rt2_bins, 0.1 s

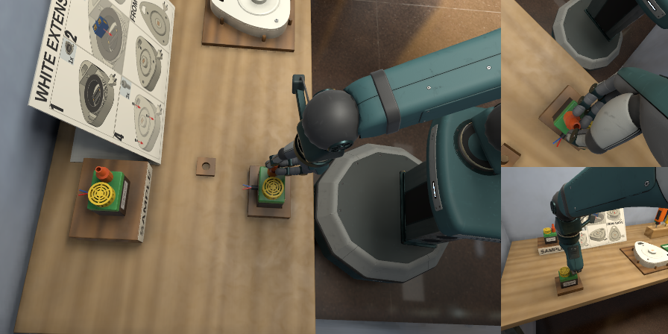R 530 141 124, 60 5 -80, -79 -7 -60, 14, tips 15 30 125, 24 63 125, 7 55 126. Camera 605 366 769, -3 -32 -95, -99 -11 7

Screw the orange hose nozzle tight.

0 128 128 128 128 128 109 255 128 130 127 128 127 128 128 127 127
